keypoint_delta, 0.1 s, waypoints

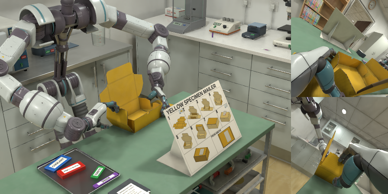R -196 921 1741, 48 65 59, 41 -76 50, 66, tips 22 15 153, 30 101 155, 6 102 155. L -4 994 1978, -59 38 -71, -77 0 64, 119, tips 18 31 141, 31 -146 142, 6 -146 143. Base. Camera 1905, -1 42 91, 100 2 0

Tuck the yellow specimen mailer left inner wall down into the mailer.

R501499500499498502497506498t500500500i500501500m500501500 L501499501498500502497500500t505499500i500501500m500499500 B500500500
